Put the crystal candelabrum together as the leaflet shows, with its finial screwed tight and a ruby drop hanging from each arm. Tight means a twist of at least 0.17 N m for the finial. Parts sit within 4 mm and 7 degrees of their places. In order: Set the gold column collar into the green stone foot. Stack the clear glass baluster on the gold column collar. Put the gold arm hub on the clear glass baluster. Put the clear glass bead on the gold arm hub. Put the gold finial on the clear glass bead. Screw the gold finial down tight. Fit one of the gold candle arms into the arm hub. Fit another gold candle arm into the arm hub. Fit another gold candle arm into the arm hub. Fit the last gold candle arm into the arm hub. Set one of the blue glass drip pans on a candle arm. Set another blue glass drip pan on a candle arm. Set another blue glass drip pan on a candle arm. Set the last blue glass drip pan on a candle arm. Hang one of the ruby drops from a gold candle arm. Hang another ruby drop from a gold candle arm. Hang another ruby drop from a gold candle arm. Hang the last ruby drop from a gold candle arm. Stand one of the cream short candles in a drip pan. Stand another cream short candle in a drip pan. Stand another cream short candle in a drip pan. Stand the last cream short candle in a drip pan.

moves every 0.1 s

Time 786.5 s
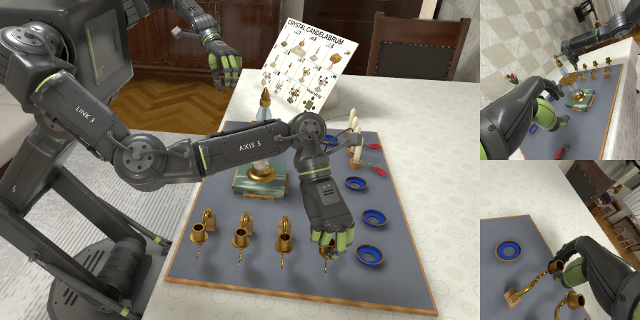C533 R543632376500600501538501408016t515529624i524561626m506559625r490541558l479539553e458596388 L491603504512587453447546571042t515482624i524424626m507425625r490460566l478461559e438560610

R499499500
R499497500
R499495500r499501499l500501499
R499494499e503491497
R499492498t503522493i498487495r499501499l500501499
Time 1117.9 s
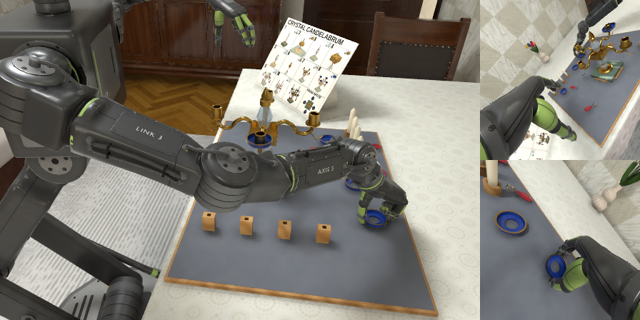C533 R582649416500600500595500530049t515514624i524578625m506577625r490541558l479540553e494590369 L497581532513599489421517559096t515512623i524394624m506394626r490460566l478461560e402559569

hold
Rt502515498r500501498l500501499
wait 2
R499500499t501515498i498492499r500502499l500501499
R499498499
R499496499
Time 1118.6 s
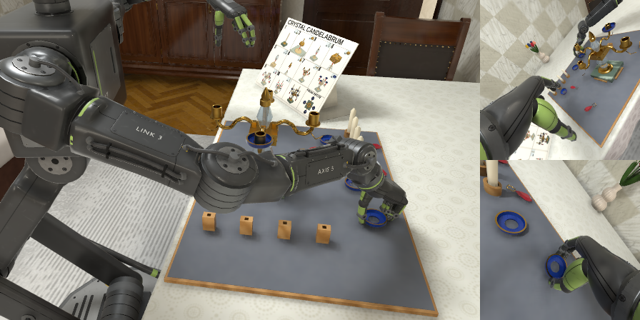C533 R582649416500600500595501530049t516513624i524578625m506577625r490543556l478542551e494590369 L497581532513599489421517559096t515512623i524394624m506394626r490460566l478461560e402559569

R499493500
R499491500
R500490499
R500491499
R499493500
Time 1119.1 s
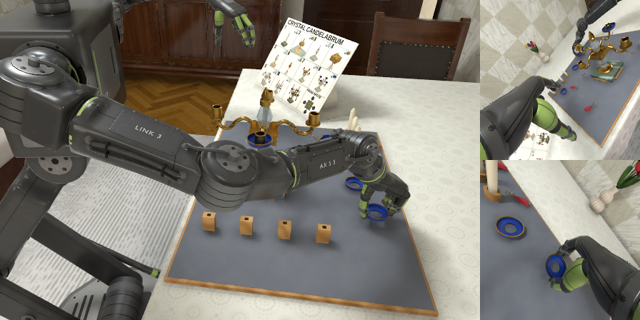C533 R582644416500600500595500530049t516513624i523578625m506577625r490543555l478542551e494588367 L497581532513599489421517559096t515512623i524394624m506394626r490460566l478461560e402559569

R499495499
R499497498
hold
R500500499
R500500499
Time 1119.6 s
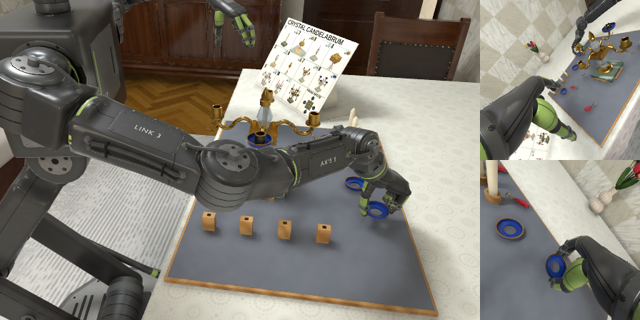C533 R582642415500600500595501530049t516513624i523578625m506577625r490543555l478542551e494587367 L497581532513599489421517559096t515512623i524394624m506394626r490460566l478461560e402559569

hold
hold
R498496498
R497491497
R495483495e502488487
R492476494500499500500
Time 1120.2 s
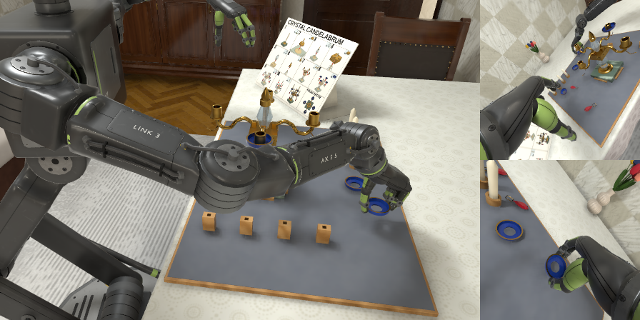C533 R581638415500600500595500530049t516513624i523578625m506577625r490543555l478542551e495585364 L497581532513599489421517559096t515512623i524394624m506394626r490460566l478461560e402560569

R490469492500498500500
R488465491500497500500t500515498
R486464491500496501500
R484465491500495501500
R482465492500494500500
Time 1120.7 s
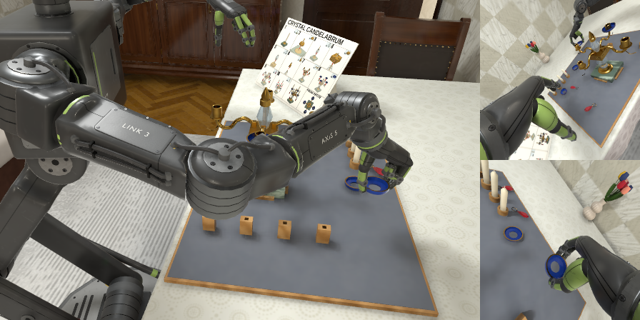C533 R575620411500600499593500536049t515514624i523578625m506577625r490543555l478542551e493578352 L497581532513599489421517559096t515512623i524394624m506394626r490460566l478461560e402560569

R481466492500493500500e495481480
R480466492501493501500
R479467492500493501500
R478468493500492500500
R476472493500492500500
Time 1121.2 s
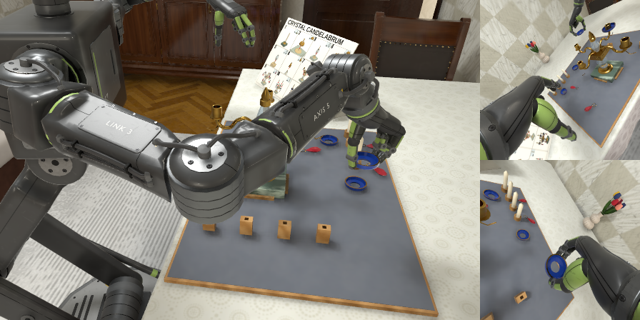C533 R564601407500600499588500548049t515514624i523578625m506577625r490543555l478542551e490571342 L497581532513599489421517559096t515512623i524394624m506394626r490460566l478461560e402560569

R474476495500492501500
R472481498500491501500
R469485502501491501500
R466489506501491500500
R464491507500491500500e493492489
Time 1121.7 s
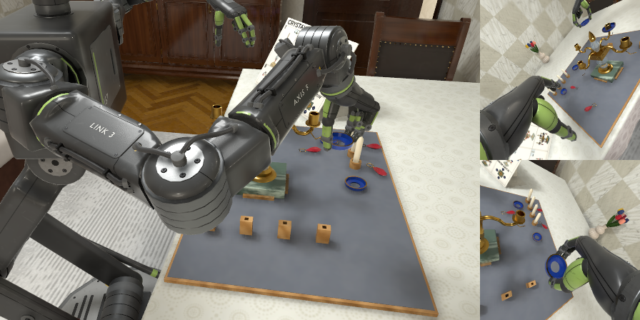C533 R548591408500600500579500562049t515514624i523578625m506577625r490543555l478542551e485568335 L497581532513599489421517559096t515512623i524394624m506394626r490460566l478461560e402560569

R463492508500491501500
R462494509500490501500
R462495509500490500500
R462497509500490501500
R463498510500491501500
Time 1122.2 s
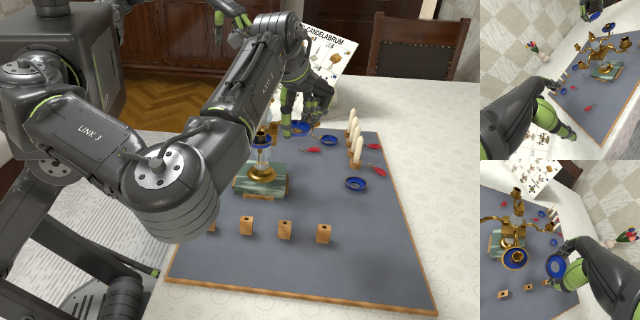C533 R528587413500600499566500575049t515514624i523578625m506577625r490543555l478542551e481567330 L497581532513599489421517559096t515512623i524394624m506394626r490460566l478461560e402561569

R465499514500491501500
R467500517500491500500
R469500521500490500500
R472501524501491500500
R473509527501491501500
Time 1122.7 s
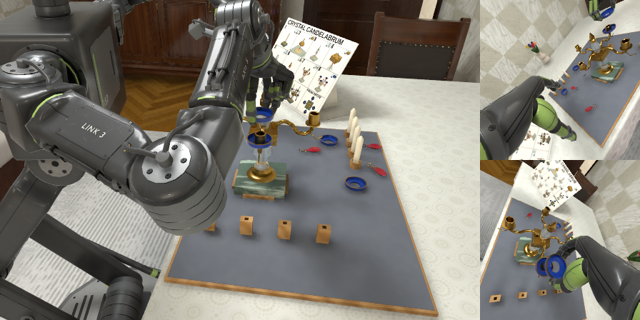C533 R511585424500600499553500585049t515514624i523578625m506577625r490543555l478542551e484566333 L497579532513599489421517559096t515512623i524394624m506394626r490460566l478461560e403561569

R474510529500491501500e513497518
R475509529500491501500 Le500498500
R476502529500492500500
R476504529500492500500
R477501531501491499500
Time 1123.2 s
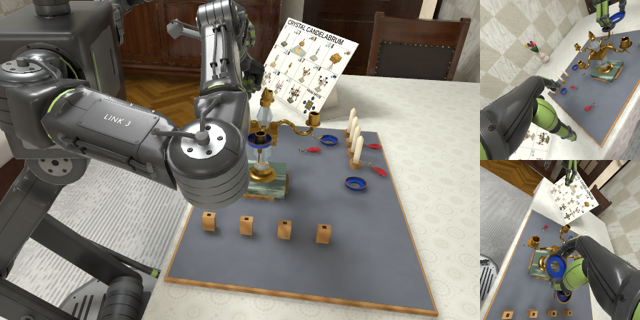C533 R498588440500600499538501592049t515514624i523578625m506577625r490543555l478542551e492567346 L497581532513599489421517559096t515512623i524394624m506394626r490460566l478461560e402560569

R477506530501491500500
R479509528500492500500
R484511525500493500500e509497526
R488510522501494500500
R493508515501495500500
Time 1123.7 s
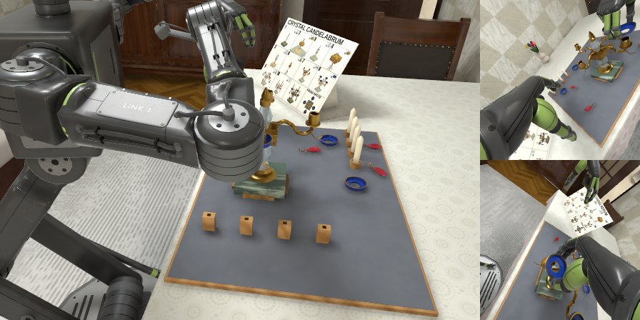C533 R489592456500600499524500597049t515514624i523578625m506577625r490543555l478542551e497567360 L497581532513599489421517559096t515512623i524394624m506394626r490460566l478461560e402560569

R495506508500497500500
R497503503
hold
hold
R500501499
R500502500
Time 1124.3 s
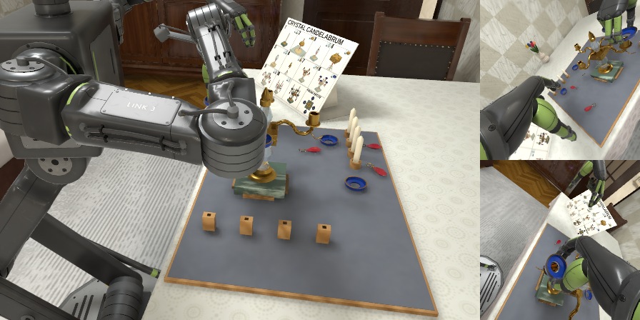C533 R488594458500600499522501598049t515514624i523578625m506577625r490543555l478542551e498568362 L497581532513599489421517559096t515512623i524394624m506394626r490460566l478461560e402560569

R500503500
R499504500
R499504500
hold
hold
R499501499
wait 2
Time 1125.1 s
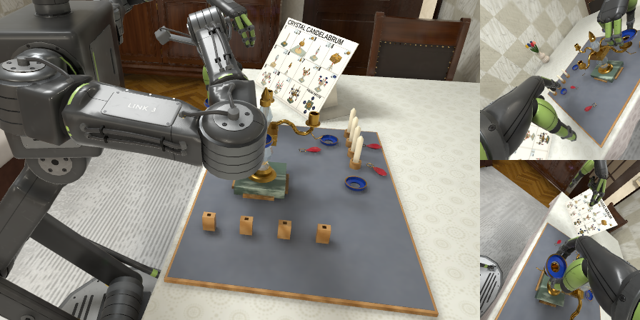C533 R488595459500600499522501598049t515514624i523578625m506577625r490543555l478542551e498569363 L497581532513599489421517559096t515512623i524394624m506394626r490460566l478461560e402560569

R499502499
R499503499
R499504499
R499505499
R500505499
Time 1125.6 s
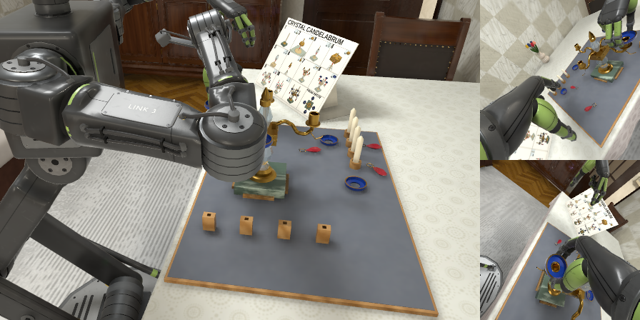C533 R488596459500600499522501598049t514514624i523578625m506577625r490543555l478542551e498570363 L497581532513599489421517559096t515512623i524394624m506394626r490460566l478461560e402560569

R500504499
hold
R499501498
hold
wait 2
R499501499
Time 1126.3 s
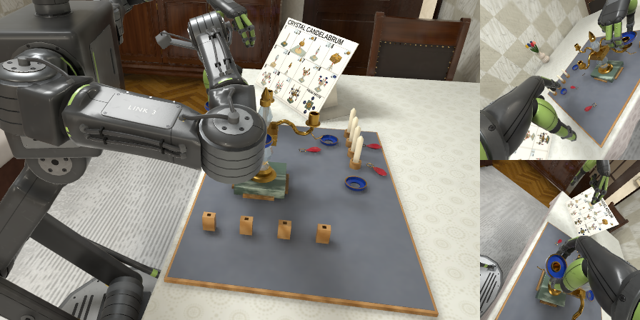C533 R488597459500600499522501598049t514514624i523578625m506577625r490543555l478542551e497571362 L497581532513599489421517559096t515512623i524394624m506394626r490460566l478461560e402560569

R499502499
R499504499
R499505499
R499506498
R499507498
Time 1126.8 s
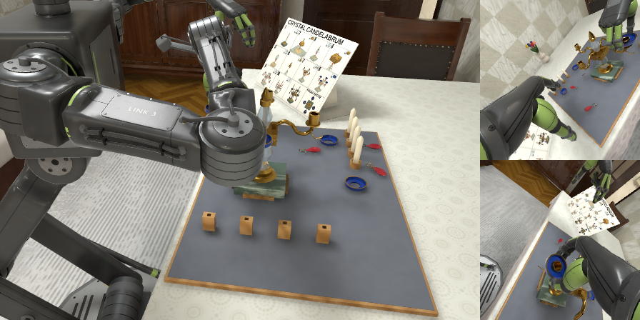C533 R488599459500600499522501598049t514514624i523578625m506577625r490543555l478542551e497572362 L497581532513599489421517559096t515512623i524394624m506394626r490460566l478461560e402560569

R499506499
R499505499
R499505499
R499504499
hold
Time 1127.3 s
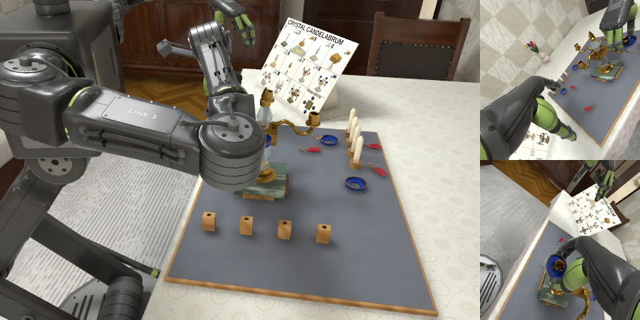C533 R488601459500600499522501598049t514514624i523578625m506577625r490543555l478542551e497573362 L497581532513599489421517559096t515512623i524394624m506394626r490460566l478461560e402560569

Rt502515498m500492498
hold
hold
R499501499t501508500i500496500m500496499
Rt499500500i500500501m500500501
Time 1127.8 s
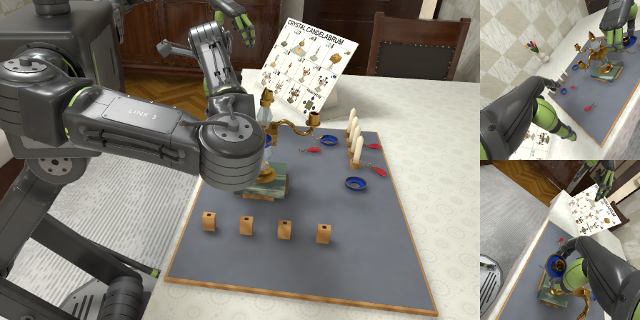C533 R488601459500600499522501598050t515513625i524578626m505577625r490543555l478542551e497573362 L497581532513599489421517559096t515512623i524394624m506394626r490460566l478461560e402560569

Rt500498500i500502500m500502500
Rt500496500i500504500m500504500
Rt500491499i500511499m500512499r500499502l500499501
Rt500492500i500509500r500496504l501497503
Rt500496500m501506500r500499505l500499504
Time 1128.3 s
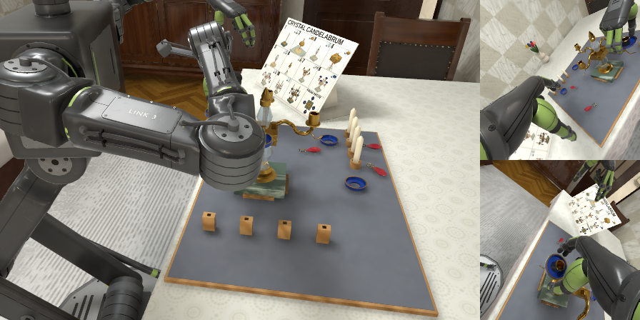C533 R488601459500600499522501598071t515504624i524589626m506589625r490541559l478540553e497573362 L497581532513599489421517559096t515512623i524394624m506394626r490460566l478461560e402560569

Ri500501500r500499503l500499503
R499501499r500501504l501499505
Rr500500504
R499496499l501500504
R499490498r500500502
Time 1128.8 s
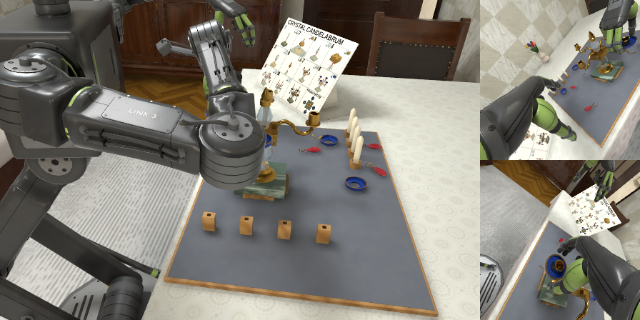C533 R488600459500600499522501598070t515504624i524589625m506589625r490541564l479539559e497573362 L497581532513599489421517559096t515512623i524394624m506394626r490460566l478461560e402560569

R500483496
R501478493500501500500r500499501
R501475485500503500500
R500476477500505500500r500499501
R500481468500506500500
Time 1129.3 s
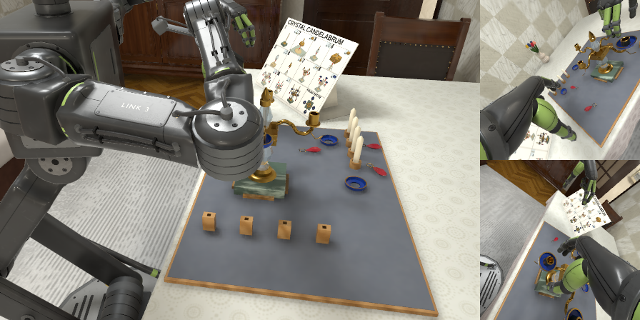C533 R489588451500600499527500596070t515504624i524589625m506589625r490540566l479539560e497566357 L497581532513599489421517559096t515512623i524394624m506394626r490460566l478461560e402560569

R500486462500507500500
R501489459500508500500
R502491458500508500500
R503493457500508500500
R503494457500508500500
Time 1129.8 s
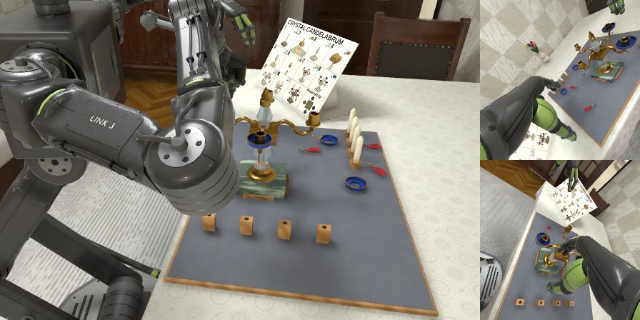C533 R490582429500600500541500591070t515504624i524589625m506589625r490540566l479539560e487564337 L497581532513599489421517559096t515512623i524394624m506394626r490460566l478461560e402560569

R505496456501507499500e469495459
R506498455501507499500
R508500456502507499500
R509502457502506499500
R509502457502506498500
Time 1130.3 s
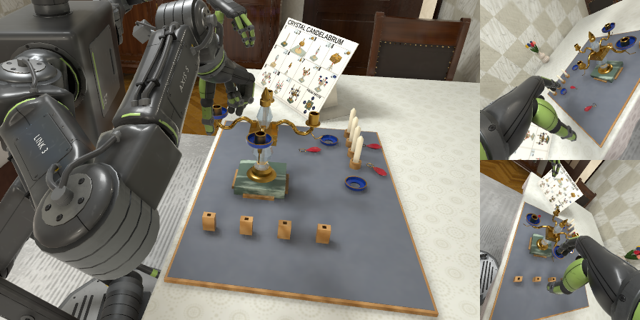C533 R494580405503600503552496585070t515504624i524589625m506589625r490540566l479539560e467565316 L496579532513599489421517559096t515512623i524394624m506394626r490460566l478461560e402560569

R509501457502506498500
R509508457502506499500
R509508456502506499500
R509507455502507498500
R509507455502507498500
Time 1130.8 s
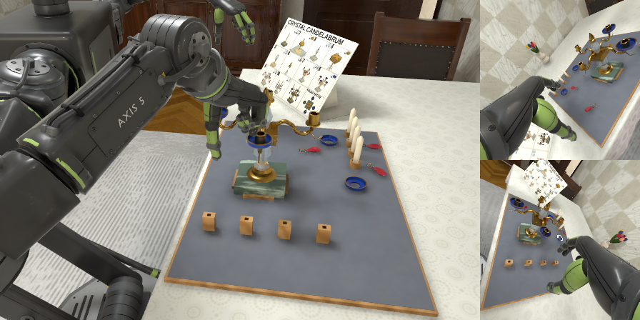C533 R499579382507599507562490578070t515504624i524589625m506589625r490540566l479539560e440563304 L497579532513599489421517559096t515512623i524394624m506394626r490460566l478461560e403560569

R509507456502506498500
R509508457502506498500
R509508458502507498500
R509507458502506499500
R509508461502506499500e479496500
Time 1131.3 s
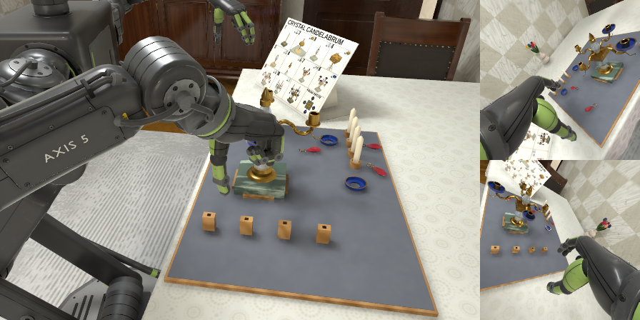C533 R504579359511599510570485570070t515504624i524589625m506589625r490540566l479539560e420557302 L496579532513599489421517559096t515512623i524394624m506394626r490460566l478461560e403560569

R508508466501505499500
R505507477501503499500
R503508487501502499500
R501508495
R500508498
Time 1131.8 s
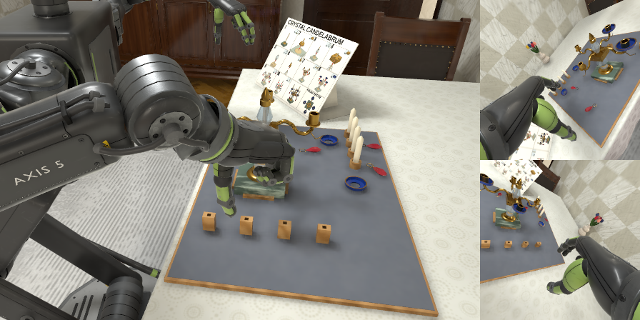C533 R506579350513598512573482566070t515504624i524589625m506589625r490540566l479539560e415556302 L496579532513599489421517559096t515512623i524394624m506394626r490460566l478461560e403560569

hold
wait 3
R501508501
R501510501
R501512501
R500512500
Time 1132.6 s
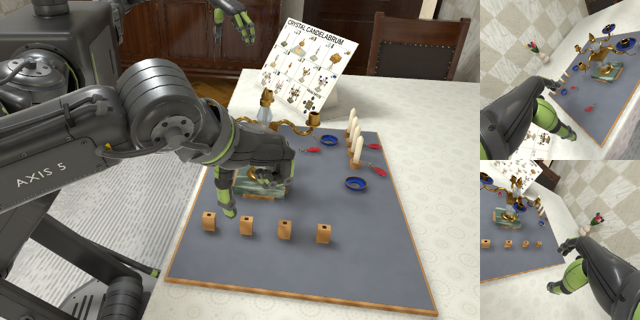C533 R506580350513598512573483566070t515504624i524589625m506589625r490540566l479539560e415556302 L496579532513599489421517559096t515512623i524394624m506394626r490460566l478461560e403560569

R500510500
hold
hold
B500501499
B501506494
B502514486
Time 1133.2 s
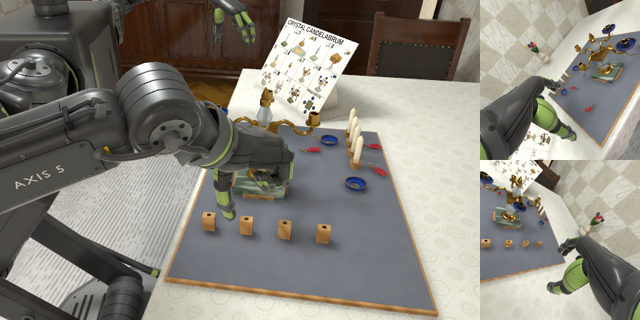C533 R506581350513598512573482566070t515504624i524589625m506589625r490540566l479539560e414556303 L497579531513599489421517559096t515512623i524394624m506394626r490460566l478461560e404560570

B504524475
R500504505499500501500 B505534466
B507543458
B509550451
B510555445
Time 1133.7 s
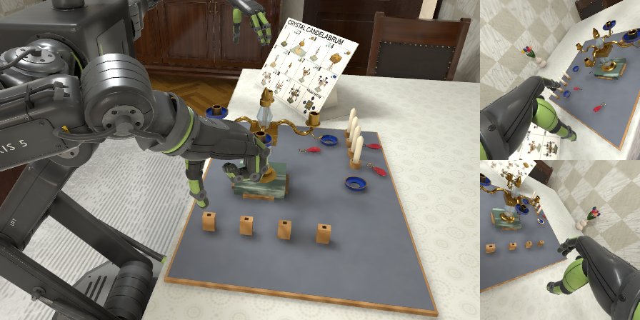C533 R496582358514599509581483556070t515504624i524589625m506589625r490540566l479539560e399556323 L512580539511599487430517569096t515512623i524394624m506394626r490460566l478461560e424560589

B511558441
R501502499 B512561439
B512562438
B512561438
B511559440
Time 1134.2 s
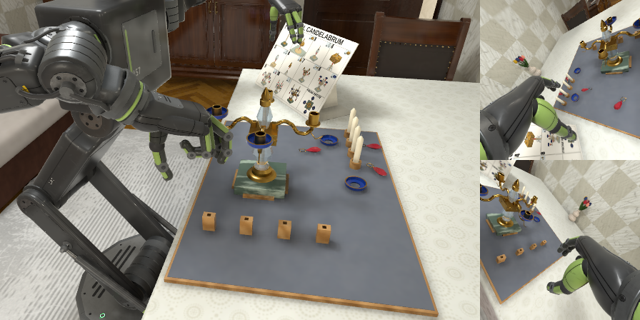C533 R482582372516599506592483535070t515504624i524589625m506589625r490540566l479539560e379556360 L539580545508599485447517583096t515512623i524394624m506394626r490460566l478461560e465560613

B510555445
B509550450
B508543457
B506534465
B504525474
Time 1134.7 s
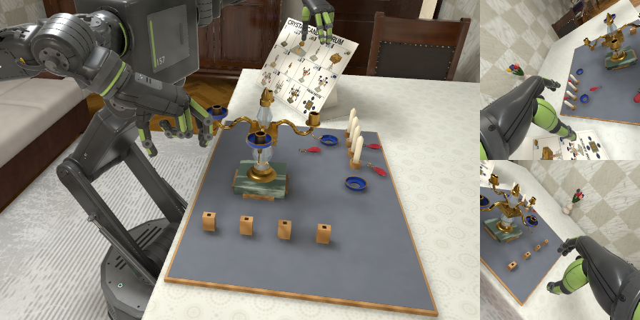C533 R475582386517599503597483519070t515504624i524589625m506589625r490540566l479539560e371555392 L561581546505599484463517591096t515512623i524394624m506394626r490460566l478461560e499560626

B502516484
hold
hold
hold
hold
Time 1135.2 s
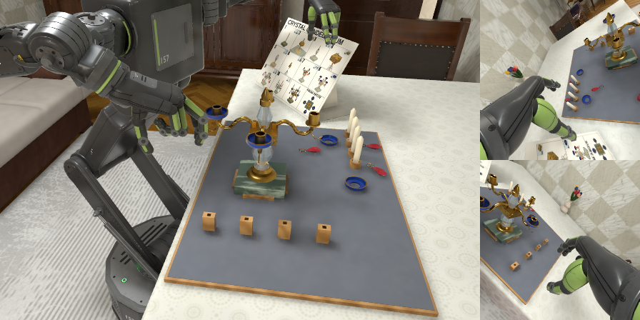C533 R473582387517599503597483516070t515504624i524589625m506589625r490540566l479539560e370555397 L563580544505599484466517592096t515512623i524394624m506394626r490460566l478461560e505560627

hold
hold
hold
hold
hold
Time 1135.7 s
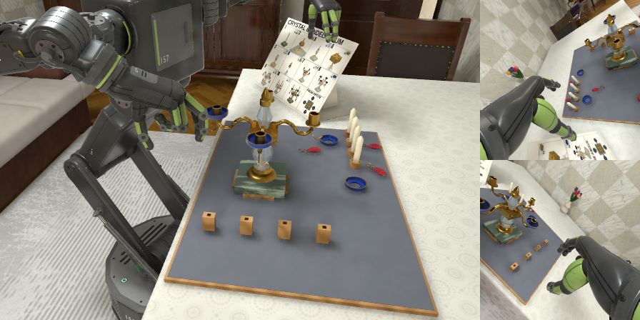C533 R473581387517599502597483516070t515504624i524589625m506589625r490540566l479539560e370556397 L564579545505599484465517592096t515512623i524394624m506394626r490460566l478461560e505560627

R500501500 L500502495
R500501500 L502504490
L504509482
L506514473
L507515465
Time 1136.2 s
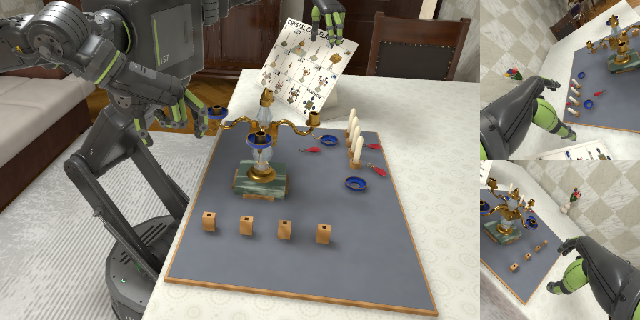C533 R473579388517599502597483516070t515504624i524589625m506589625r490540566l479539560e370556396 L566579535505599484465517592096t515512623i524394624m506394626r490460566l478461560e512560624

L507515461
L507515460
L508516460
L508516461
L508516461
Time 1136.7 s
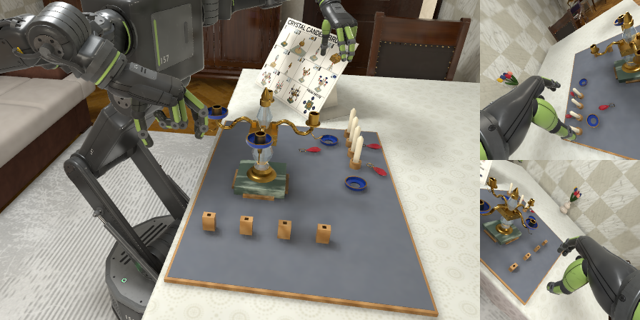C533 R473579387517599502597483516070t515504624i524589625m506589625r490540566l479539560e370556396 L570584514504599484465517592096t515512623i524394624m506394626r490460566l478461560e528562612

L507516460
L507517460e525501471
L506517461
L505516462
L504518462501500500500
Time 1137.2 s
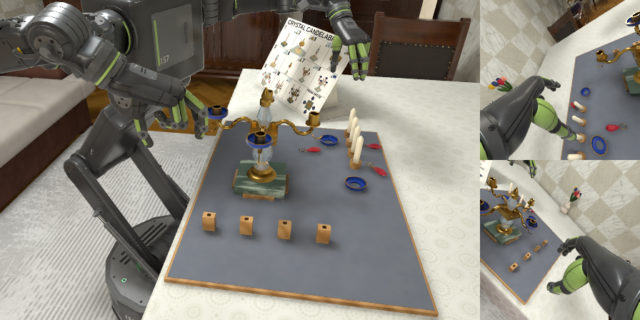C533 R473579387517599502597483516070t515504624i524589625m506589625r490540566l479539560e370556396 L573589492504599484465516592096t515512623i524394624m506394626r490460566l478461560e541563595

L505519462t500496501i500503501m500504500
L506522464502500500500t500492502m500502500r500500499l500500499
L507524466503501501500t500493501i500504501m500503500r500499500l501500500
L507527466504501501500i500505500m500504499r500499500
L507529466504501501500t500495500i500504500m500504500r500500501
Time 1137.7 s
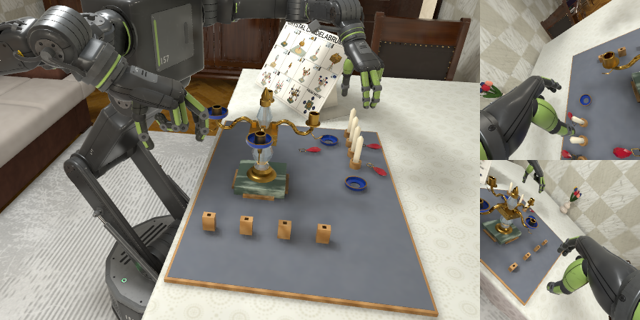C533 R473581387517599503597483516070t515504624i524589625m506589625r490540566l479539560e370556396 L577600472502600491466509594089t515504624i524401626m506399625r490459566l479461560e549566575

L505528467505501502500i500504500m500505500e508501460
L504524468504501501500t500495500i500505500m500506500
L504526472504500501500t500495500
L503529476504500501500t500495500i500504500m500505500r500500499
L502533480t500497500i500504500m501505500
